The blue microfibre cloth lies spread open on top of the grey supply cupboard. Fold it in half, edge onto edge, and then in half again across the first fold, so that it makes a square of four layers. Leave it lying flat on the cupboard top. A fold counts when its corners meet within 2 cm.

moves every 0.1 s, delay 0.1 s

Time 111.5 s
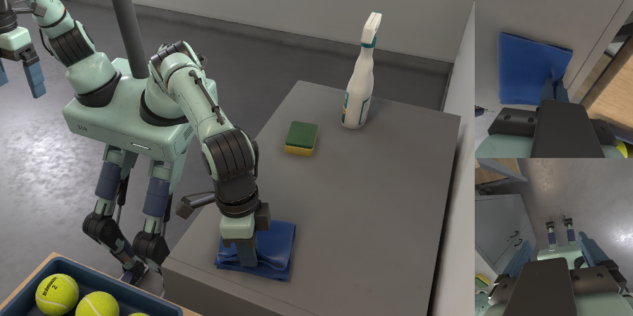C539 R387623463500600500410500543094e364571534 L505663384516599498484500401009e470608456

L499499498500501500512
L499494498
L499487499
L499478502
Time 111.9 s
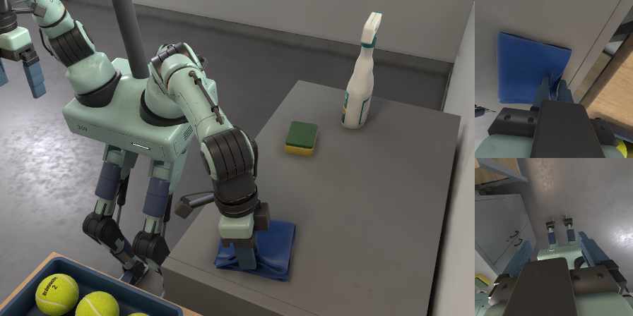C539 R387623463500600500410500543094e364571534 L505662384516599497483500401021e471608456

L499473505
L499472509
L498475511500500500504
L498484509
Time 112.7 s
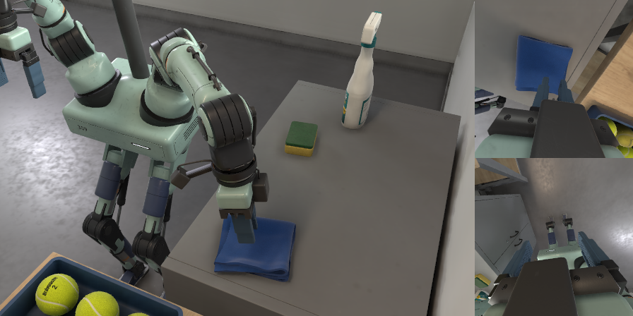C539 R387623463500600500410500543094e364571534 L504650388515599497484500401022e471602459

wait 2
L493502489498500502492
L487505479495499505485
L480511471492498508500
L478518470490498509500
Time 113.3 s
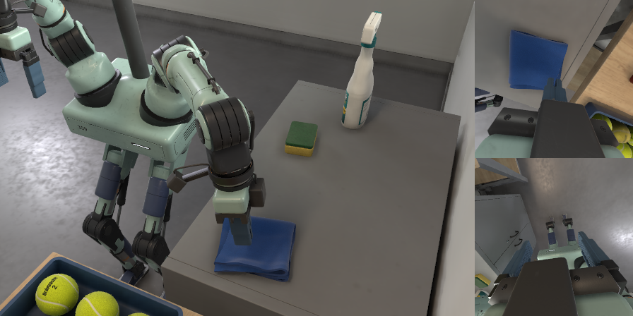C539 R387623463500600500410500543094e364571534 L501651383512599494484496401004e472605457

L480527476492499508500
L485533485494499505500
L491534493
L496528499
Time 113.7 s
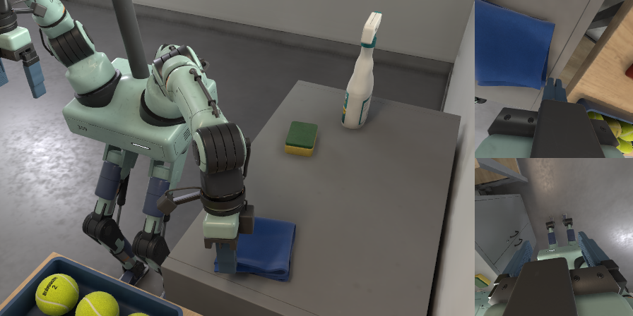C539 R387623463500600500410500543094e364571534 L495660376504599486487486402004e472609455

L499519502
L500512504
L500506505
L500503507
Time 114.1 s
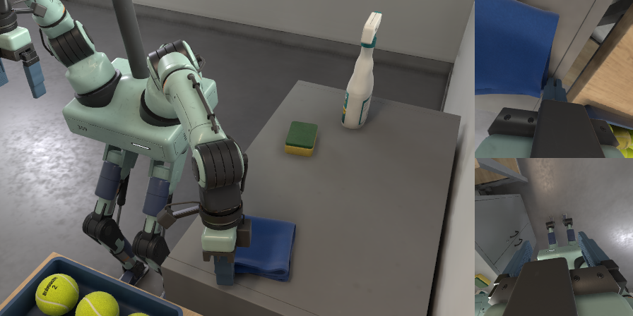C539 R387623463500600500410500543094e364571534 L495667376504599485487485402004e469607456

L501502508
L501501508
L501501506
L500501505
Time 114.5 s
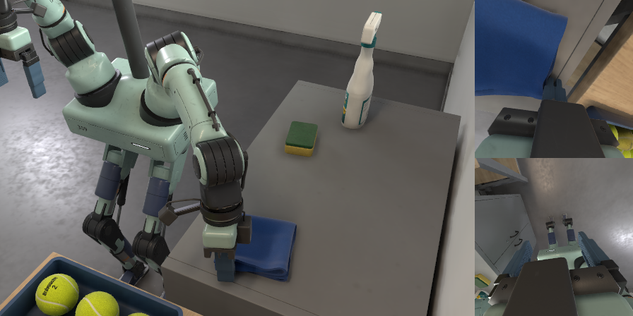C539 R387623463500600500410500543094e364571534 L495667379504599485487485402004e468603458

hold
hold
L500500501
hold
hold
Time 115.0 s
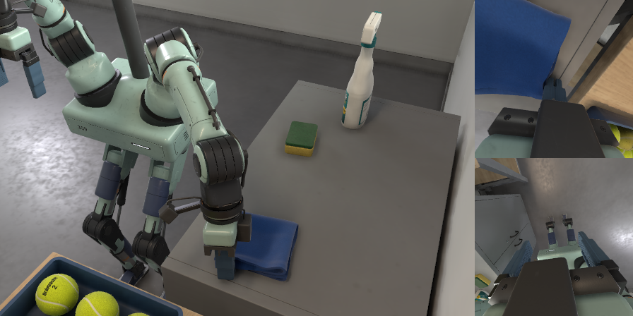C539 R387623463500600500410500543094e364571534 L495668380504599485487485402004e468602459

L501492498
L503484497500500500506
L505477498
L507475502500500501515
L507477507
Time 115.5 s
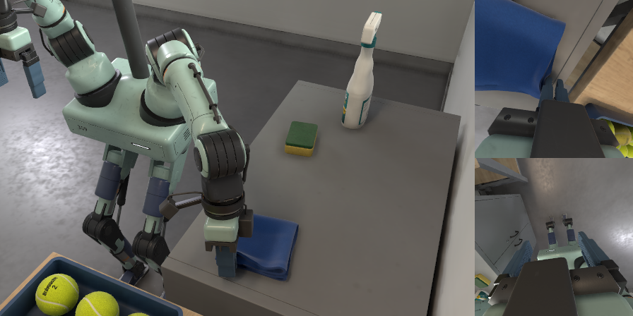C539 R387623463500600500410500543094e364571534 L496663379504599485487485402009e469602459

L506482510
L503490508
L501496505
hold
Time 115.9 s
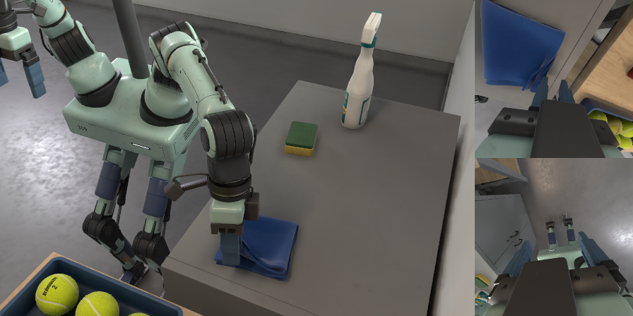C539 R387623463500600500410500543094e364571534 L498657382503599485487485402025e470599461

hold
hold
L499502496500500500497
L498505491500500499489
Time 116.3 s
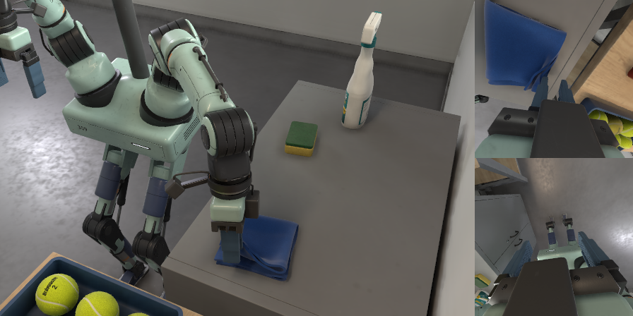C539 R387623463500600500410500543094e364571534 L498656382503599485487485402024e470598462

L497508488
L496511487500500499495
L496512489
L496512490
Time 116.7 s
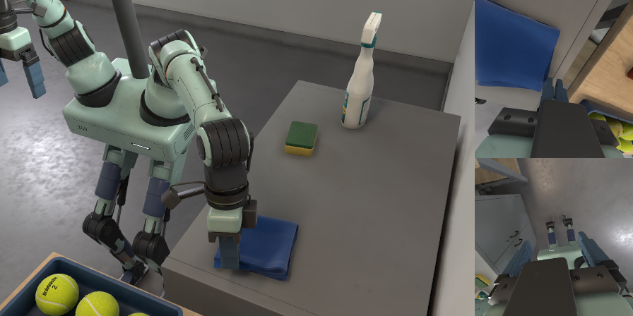C539 R387623463500600500410500543094e364571534 L497659379504599485487486402007e470603459

L498508494
L499505497
hold
hold
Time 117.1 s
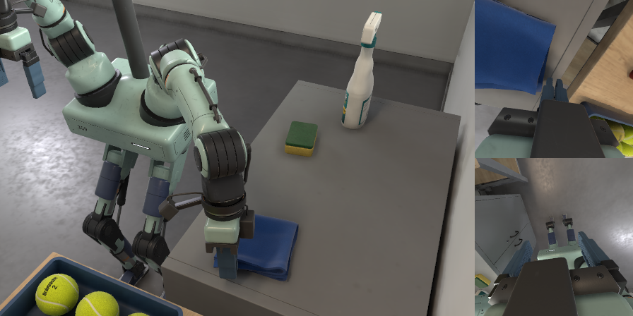C539 R387623463500600500410500543094e364571534 L496662377504599485487485402007e470606457

hold
L504492502502500498500
L509485505504501496522
L517484511508504492500
L522491516511506489517
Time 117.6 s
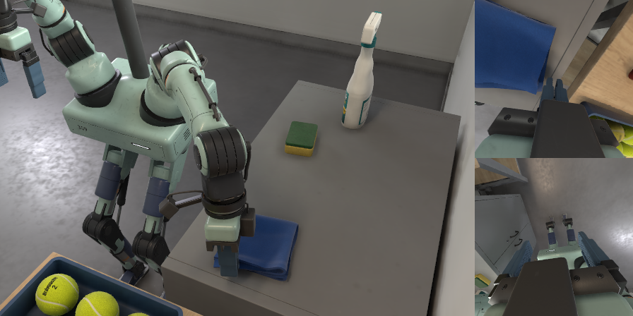C539 R387623463500600500410500543094e364571534 L497660377506599486486487402018e471608456

L521503517512507488500
L516512514511506489500
L509512508507504493500
hold
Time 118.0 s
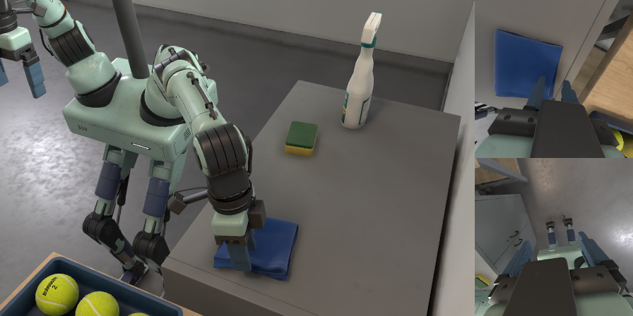C539 R387623463500600500410500543094e364571534 L504659382518598498478502402035e472612454

L501502501
hold
hold
hold
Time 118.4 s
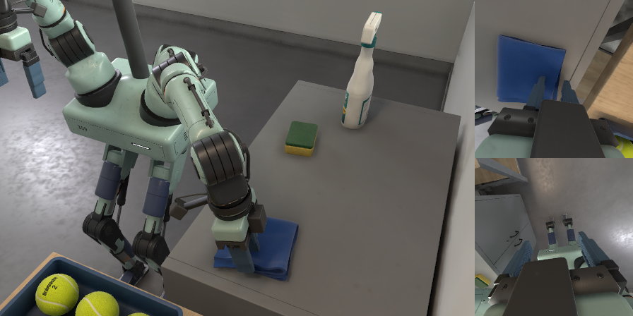C539 R387623463500600500410500543094e364571534 L505661383521598501477506403035e471612454

L500501500
L501505501
L501509501500500499500
L501511501
L500510500
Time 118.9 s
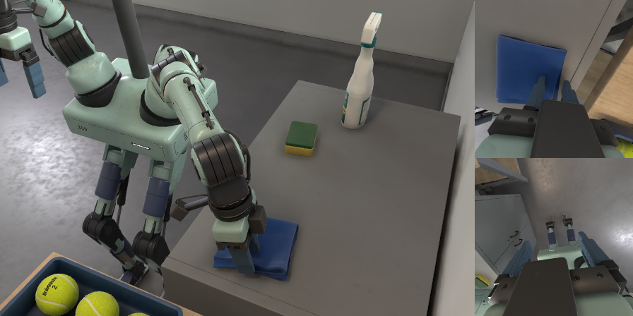C539 R387623463500600500410500543094e364571534 L505662383521598501477506403035e470611454

L500507500
L500505501500500500483
L501503504
L502501506500500500473
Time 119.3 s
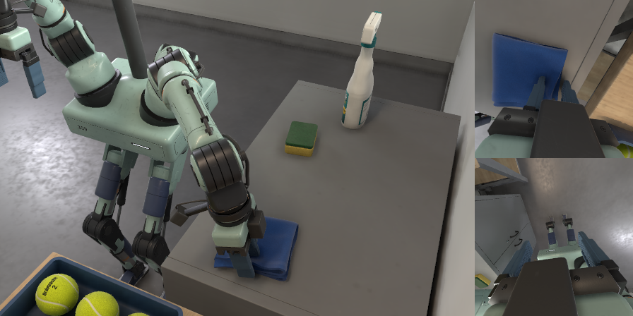C539 R387623463500600500410500543094e364571534 L505665384522598501477506403027e469611454

L502501508
L502502509
L502503507
L501502504
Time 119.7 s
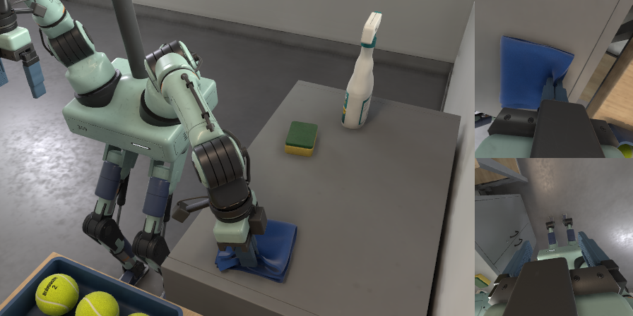C539 R387623463500600500410500543094e364571534 L506665386522597501477506403006e468607456

hold
hold
L501495502500500501500
L502488504499501501500
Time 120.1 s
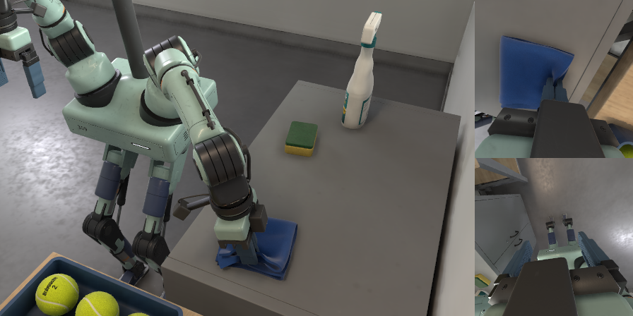C539 R387623463500600500410500543094e364571534 L506665387522598500477506403006e468605457

L503482508497501501500
L503479512497501501500
L504479516497501501500
L504482517498501501500
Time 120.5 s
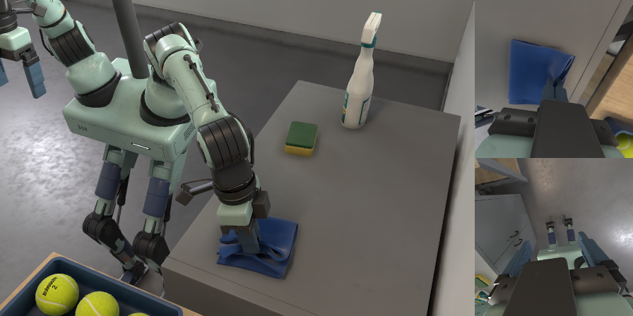C539 R387623463500600500410500543094e364571534 L507659390521598497476503403006e468600460

L503489512
L501495506
hold
hold
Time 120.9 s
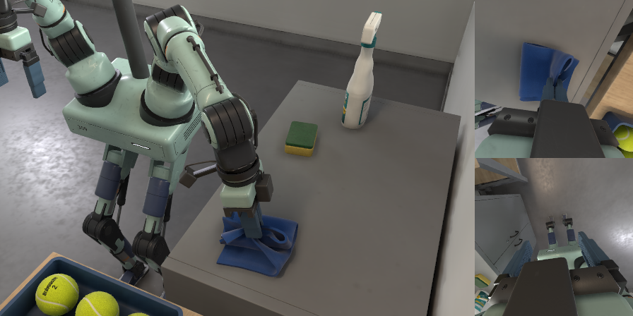C539 R387623463500600500410500543094e364571534 L508655394520598496475501403006e468593465

hold
L498503493499500500500
L497506487
L495511482499500500500
L496514482499500500500
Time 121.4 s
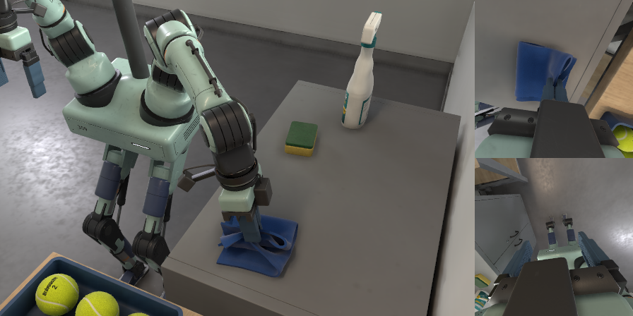C539 R387623463500600500410500543094e364571534 L507656391520598495475501403006e468595464

L496516484
L497516488499500500515
L498512493499500500500
hold
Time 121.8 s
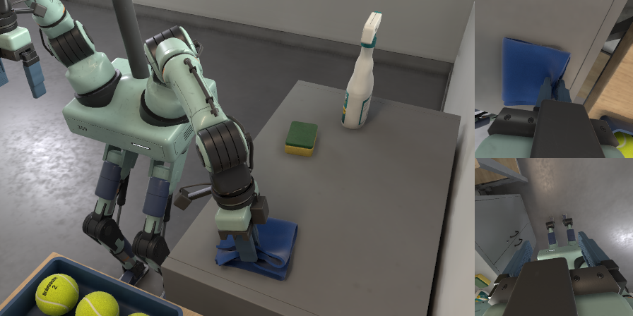C539 R387623463500600500410500543094e364571534 L506662386520598495475500403021e468601459

hold
hold
hold
L500501502500500500490
L501502505501500500490
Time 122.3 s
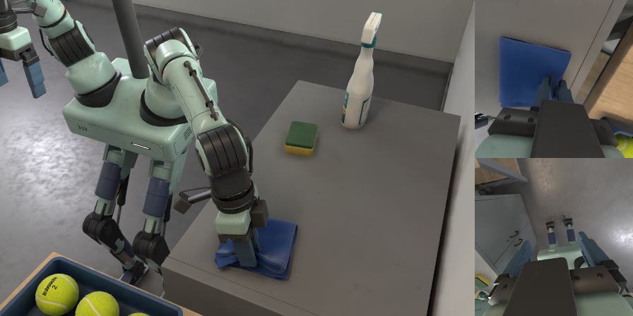C539 R387623463500600500410500543094e364571534 L506662385520598494475499403021e468602459

L501502505501500500494
L501500503500500500494
L501495502500500500495
L502488504
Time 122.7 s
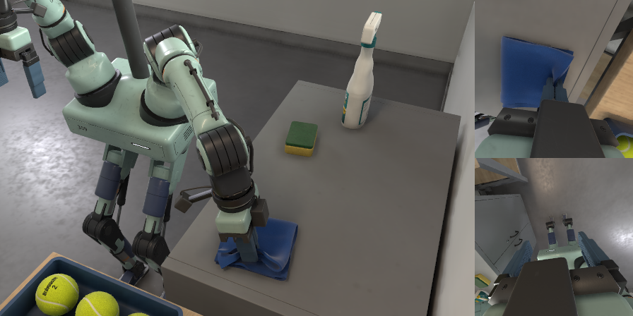C539 R387623463500600500410500543094e364571534 L506663387520598495475500403007e468601460

L503483509
L504481513
L504483516
L504486515
